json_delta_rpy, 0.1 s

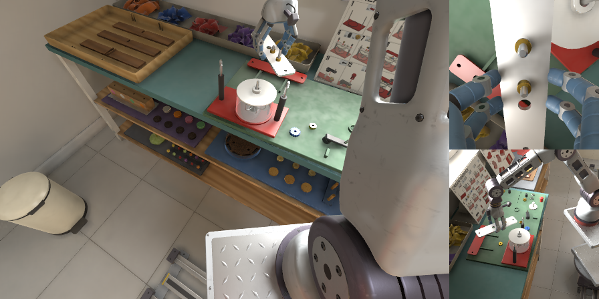R 900 -16 175, 0 0 -100, -18 98 0, 50, tips 18 -33 146, 18 33 146, -18 33 146, -18 -33 146. Head -5 56. Camera 301 184 534, 55 -5 -83, -9 -100 0

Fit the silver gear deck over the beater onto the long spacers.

{"arm": {"position": {"x": -5.8, "y": 4.0, "z": 4.5}, "rotation": {"roll": 0.0, "pitch": 0.1, "yaw": -7.6}, "grip": 0.28}}
